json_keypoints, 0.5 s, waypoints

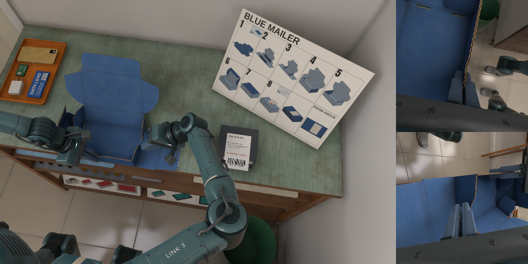R 475 -184 56, -16 70 -70, -17 68 72, 4. L 414 -27 32, 4 -42 -91, -100 -3 -3, 3. Base. Camera 156 -402 984, 40 7 -92, 19 -98 1
{"right": {"points": [494.5, -267.6, 139.4, 477.5, -191.9, 47.1, 473.4, -175.8, 64.1]}, "left": {"points": [409.9, 23.5, 141.2, 403.0, -27.5, 32.2, 425.6, -26.8, 32.8]}, "base": [0.0, 0.0, 0.000]}

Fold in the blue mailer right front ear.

{"right": {"points": [508.2, -257.0, 173.4, 488.7, -200.4, 68.4, 475.8, -181.1, 85.1]}, "left": {"points": [410.2, 23.6, 140.6, 404.2, -27.4, 31.7, 424.2, -26.8, 32.1]}, "base": [-0.2, 0.1, 0.000]}
